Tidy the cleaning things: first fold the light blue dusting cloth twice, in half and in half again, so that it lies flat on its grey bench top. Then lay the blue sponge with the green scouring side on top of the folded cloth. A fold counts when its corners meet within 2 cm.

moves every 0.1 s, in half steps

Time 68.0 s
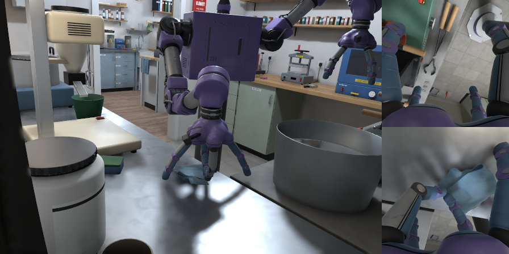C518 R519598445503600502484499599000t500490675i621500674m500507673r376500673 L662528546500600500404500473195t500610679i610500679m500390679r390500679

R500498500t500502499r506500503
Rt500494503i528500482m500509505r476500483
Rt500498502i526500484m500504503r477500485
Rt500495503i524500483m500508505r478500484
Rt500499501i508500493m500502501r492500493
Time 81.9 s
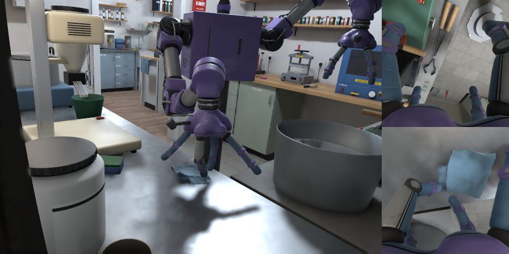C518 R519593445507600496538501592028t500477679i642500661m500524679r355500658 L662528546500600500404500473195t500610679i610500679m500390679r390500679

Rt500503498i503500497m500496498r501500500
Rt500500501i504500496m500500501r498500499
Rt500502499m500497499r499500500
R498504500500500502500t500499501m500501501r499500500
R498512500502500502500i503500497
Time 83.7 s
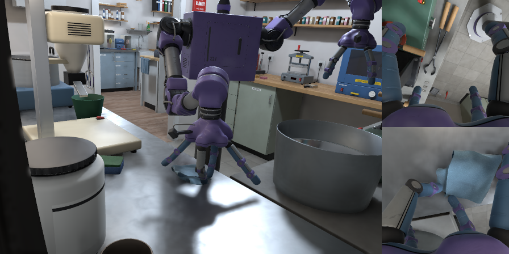C518 R519599445504600500538499593024t500478678i640500663m500522679r355500658 L662528546500600500404500473195t500610679i610500679m500390679r390500679

R504504504502484500500t500503498i505500496m500494497r501500500
R506504504500474500500t500507497i501500499m500489495r504500504
R506504504500470500500t500508496i496500503m500488493r508500507
R506502504500468500500i492500506r508500507
R506502504500468500500i493500505m500495498r509500506
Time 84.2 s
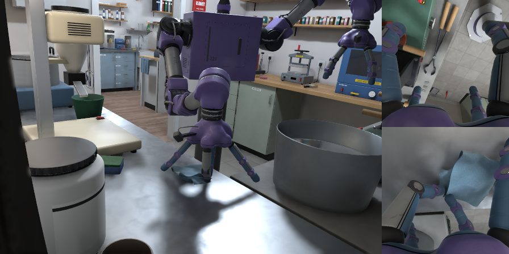C518 R520599446503600501516499599005t500486675i634500667m500510672r362500665 L662528546500600500404500473195t500610679i610500679m500390679r390500679

R506502504498470500500i496500502m500498500r507500505
R506504504498470500500r504500503
R506504504500474500500t500501500i502500499
R504502502500486500500r499500499
Rm500499500
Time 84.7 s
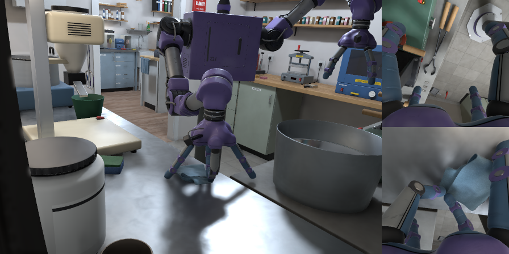C518 R522600446503600501493499600001t500488674i627500672m500508672r371500671 L662528546500600500404500473195t500610679i610500679m500390679r390500679

hold
Rt500500501i501500499r503500501
Rr504500502
R500498500t500501501m500499500r505500503
R500492500498500498500t500501500r506500503
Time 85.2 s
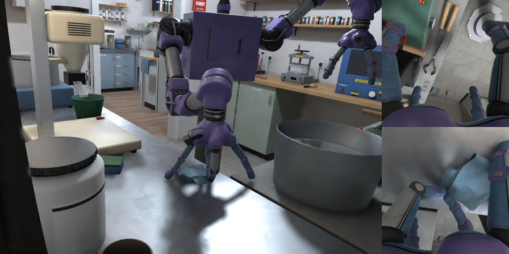C518 R522600446503600501493500600000t500488675i625500673m500508673r375500673 L662528546500600500404500473195t500610679i610500679m500390679r390500679

R500486500
R498490500498500498500t500500501m500500501
Rt500498501m500503502r503500501
Rt500497502i506500496m500505503
Rt500493503i517500488m500510505r483500490
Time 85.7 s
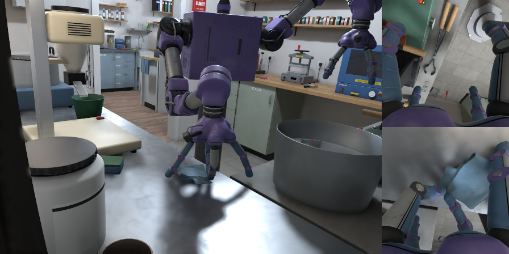C518 R522598446504600499493501600003t500487676i624500674m500510674r382500676 L662528546500600500404500473195t500610679i610500679m500390679r390500679

Rr478500487
Rt500490502m500513503r480500487
Ri505500496m500509501r487500490
Ri505500495r494500495
Ri505500495
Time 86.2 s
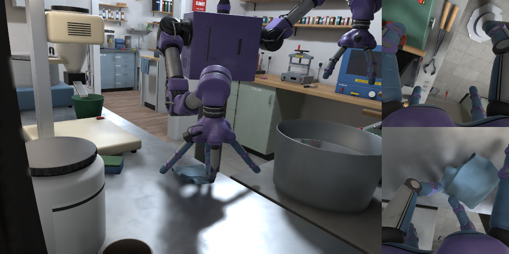C518 R522598446505600499493501600028t500476679i641500662m500524678r358500661 L662528546500600500404500473195t500610679i610500679m500390679r390500679

R500494500498500500500i505500495r496500496
R502474498488500499500
R500456496478500495500
R492448492476500493500r496500496
R487456489480500495500r497500497
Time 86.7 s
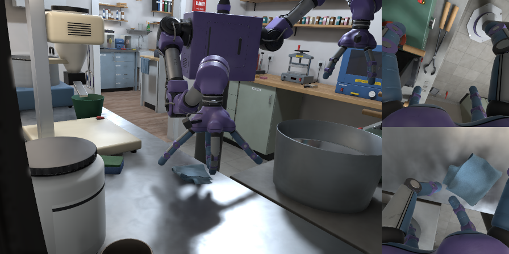C518 R521590445507599486493515599029t500476679i646500657m500525679r358500661 L662528546500600500404500473195t500610679i610500679m500390679r390500679

R492478492488500497500
R498494498
Rr497500497
hold
R500502500502504500500t500501500m500499500r495500496
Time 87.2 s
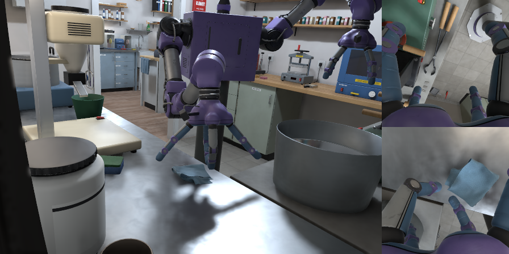C518 R520587444509598481493520598029t500476679i646500657m500525679r359500662 L662528546500600500404500473195t500610679i610500679m500390679r390500679

R500506500506516498500t500504498i497500503m500494497r496500497
R500510500508528496500t500501500i500500501m500499500r495500495
R500514502510532497500t500503499i498500502m500495498r498500498
R500520504514530497500t500505497i492500506m500492496r504500503
R500528504518522499500t500499500i501500499m500501500r499500499
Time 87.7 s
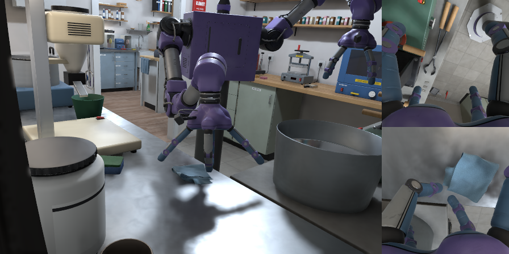C518 R520590444508599487516512598019t500480677i643500660m500519676r356500659 L662528546500600500404500473195t500610679i610500679m500390679r390500679

R500532504518514503500t500501500i501500499m500499500r501500501
R502532504516506505500t500503499i496500503m500496498r506500505
R504526504514502503500t500507497i492500506m500491496
R500514504508500502500t500497502i499500501m500505503r501500501
Ri507500494r493500494
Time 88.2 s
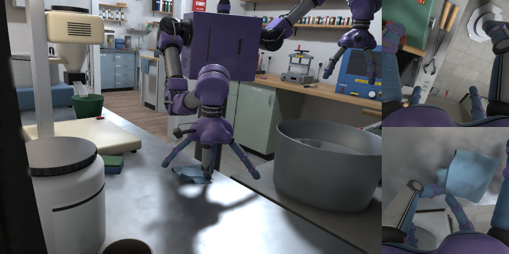C518 R520597446505600500523499597011t500484676i638500664m500514674r362500664 L662528546500600500404500473195t500610679i610500679m500390679r390500679

hold
hold
R502506498
R502510500500498502500
R502508500
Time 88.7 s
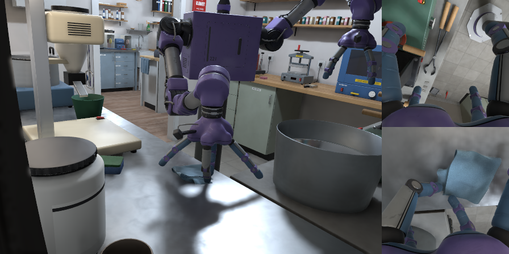C518 R520598446504600500522499598025t500478679i645500657m500523679r354500658 L662528546500600500404500473195t500610679i610500679m500390679r390500679

hold
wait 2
R500502500
R500504500
R500506500
Rt500499500
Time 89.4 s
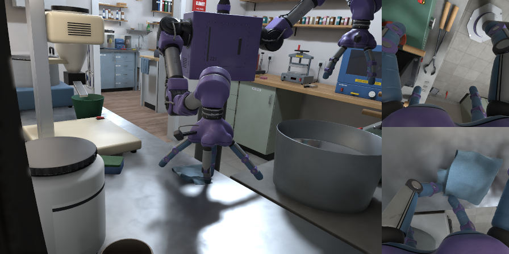C518 R521599446504600500522499598024t500478678i646500657m500522679r354500658 L662528546500600500404500473195t500610679i610500679m500390679r390500679

hold
hold
R502506502500494500500t500503501m500496500
R504504504500480500500
R504504506500470500500t500504501m500496501
R504506506500468500500t500501500m500499500
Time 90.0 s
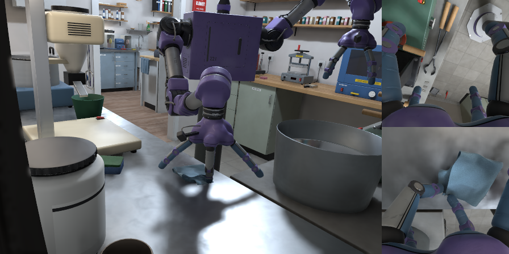C518 R521599446504600500509500600017t500482679i646500657m500519679r354500658 L662528546500600500404500473195t500610679i610500679m500390679r390500679

R506504506500468500500t500504498i498500502m500494497r502500502
R506504504500468500500t500507496i495500504m500489494r508500506
R506504504500468500500t500508496i492500506m500488494
R504502504500468500500i492500506r508500506
R504500504500476500500i492500506r508500506
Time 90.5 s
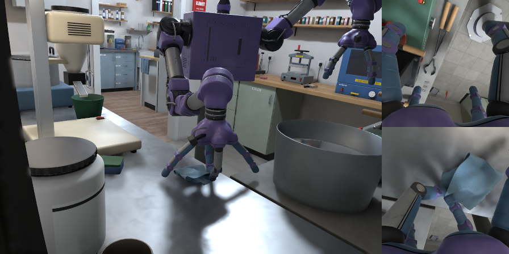C518 R523599447504600501479500598000t500489675i638500663m499509674r362500664 L662528546500600500404500473195t500610679i610500679m500390679r390500679

R502500502500488500500i492500505r508500505
Ri492500505r508500505
Ri492500505r508500505
Ri494500504r508500505
R500496500i494500504r509500505
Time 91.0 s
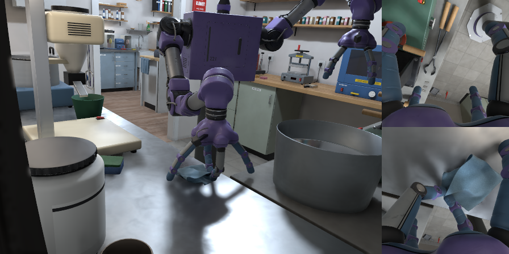C518 R523599448504600501474500597000t500489675i627500670m499509674r374500672 L662528546500600500404500473195t500610679i610500679m500390679r390500679

R500488500498500498500i494500504r509500504
R500484500496500496500i494500504r507500504
Ri493500504
Ri493500503
hold
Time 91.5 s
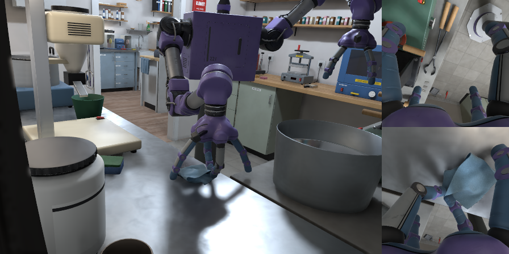C518 R523597448505600499474502597000t500489675i618500676m499509674r383500677 L662528546500600500404500473195t500610679i610500679m500390679r390500679

Rr501500500
Rt500502499i503500499m501497498r498500498
Rt500496501i513500493m501505501r486500492
Rt500489503i525500485m501513504r483500491
Rt500487503m500515505r477500486
Ri515500490r482500487
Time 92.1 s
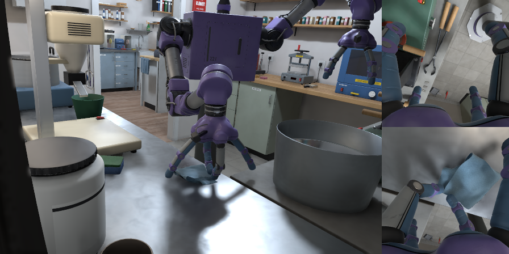C518 R523597448505600499474502597020t500479678i636500665m500519677r367500668 L662528546500600500404500473195t500610679i610500679m500390679r390500679

Ri509500493r487500490
Ri506500495
Rr495500496
R500488498494506500500m500501500
R498466496484514497500
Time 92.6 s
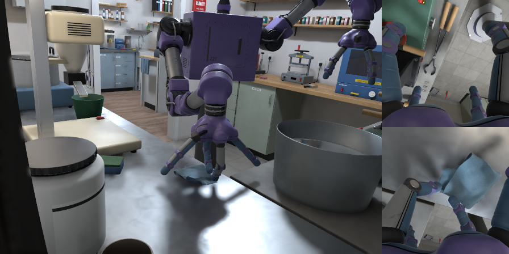C518 R523596447505600498476504597029t500475679i645500658m500524679r355500658 L662528546500600500404500473195t500610679i610500679m500390679r390500679

R492452492478520495500
R483452487477524491500
R485466487484518493500
R492482492494510496500
hold
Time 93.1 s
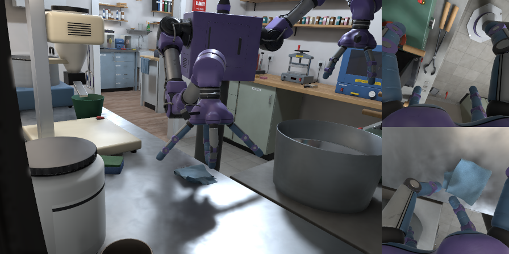C518 R520586444509598481493520598030t500475679i646500658m500525679r354500657 L662528546500600500404500473195t500610679i610500679m500390679r390500679

R500500498500500500500
hold
hold
R493504526496498502500t500488500m500512500
R487508551492496504500t500485500m500515500
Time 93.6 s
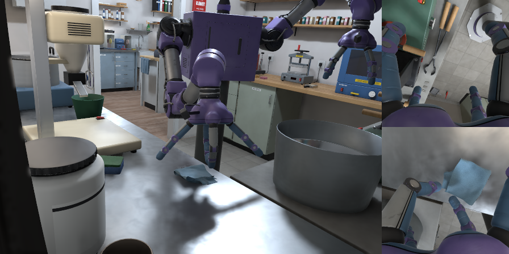C518 R520586446508598480492521598034t500473679i646500658m500526679r354500657 L662529546500600500404500473195t500610679i610500679m500390679r390500679

R483512563492494506500
R485510557492496506500
R490508537496498504500
hold
hold
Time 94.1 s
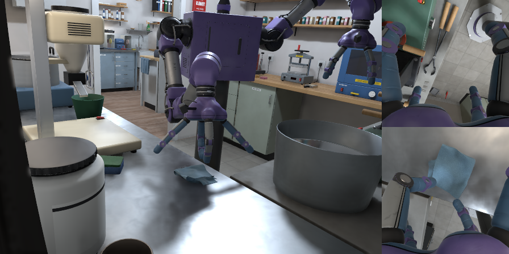C518 R517588457505597474488526596059t500460679i646500658m500540679r354500657 L662528546500600500404500473195t500610679i610500679m500390679r390500679

hold
R500512500500500502500
R500526498
R500534498
R500530500
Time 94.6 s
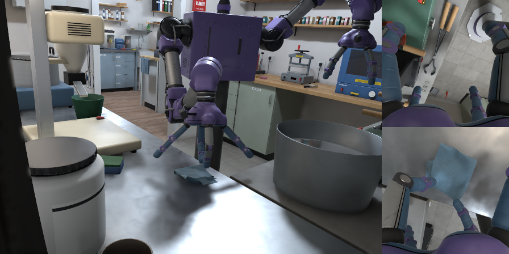C518 R517593457504597475488525596060t500460679i646500658m500540679r354500657 L662528546500600500404500473195t500610679i610500679m500390679r390500679

R500518500
hold
hold
hold
R500504500
R500506502502502500500
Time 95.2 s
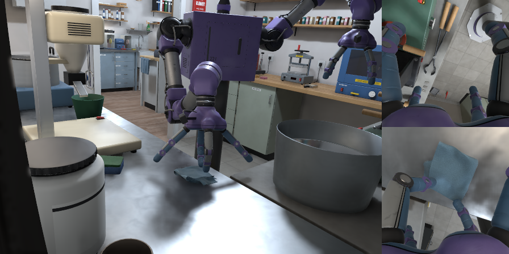C518 R517596457504597475488525596060t500460679i646500658m500540679r354500657 L662528546500600500404500473195t500610679i610500679m500390679r390500679

R500506502
R500502500500500500500
hold
hold
hold
hold
R500502500m500501500
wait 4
R500502498
hold
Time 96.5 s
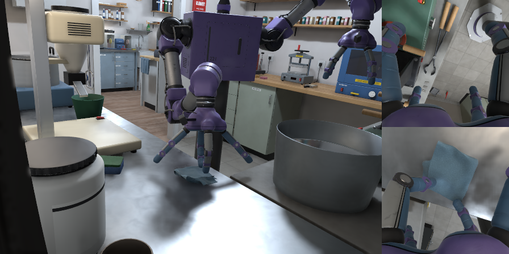C518 R517596457504597475489525596059t500460679i646500658m500539678r354500657 L662528546500600500404500473195t500610679i610500679m500390679r390500679

Rm500502501
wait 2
R502500498
R508502496
R512502493m500502501
R512500493
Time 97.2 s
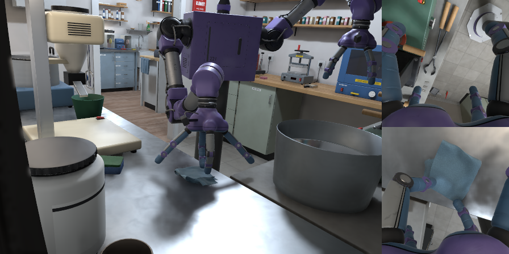C518 R518596456504597476489525596059t500460679i646500658m501539679r354500657 L662528546500600500404500473195t500610679i610500679m500390679r390500679

R510500491
R512500491
R512500493m499502501
R512500493
R508500494
